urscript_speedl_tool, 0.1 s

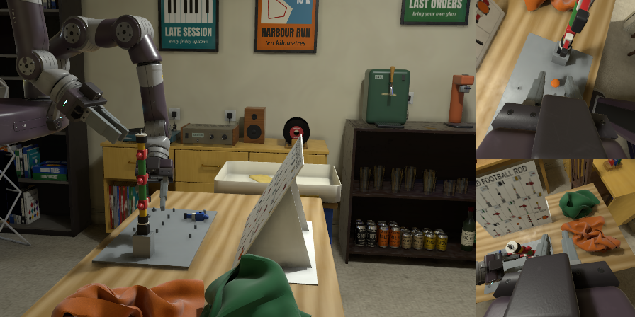R -249 149 981, 77 61 -17, -22 0 -98, 26. L -213 359 1169, 3 76 -65, -100 -1 -6, 41. Base. Camera 466, 0 20 98, 100 -2 0

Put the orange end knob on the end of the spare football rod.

speedl(in_tool([0.000, 0.004, 0.002, 0.00, 0.00, 0.00]), a=5) # right
rq_move(185) # right
speedl(in_tool([-0.003, 0.026, 0.062, 0.00, 0.00, 0.00]), a=5) # left
rq_move(145) # left
set_base([0.000, 0.000, 0.00])
